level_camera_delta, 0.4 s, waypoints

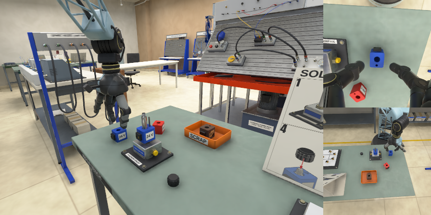R -176 253 611, 0 100 0, -66 0 75, 57, tips 0 -41 175, 30 125 157, 0 39 178, -30 123 158. Camera 1135, -1 33 95, 100 4 0

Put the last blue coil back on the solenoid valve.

R500525500500500500492t500502500i500498501m500496500r500502498
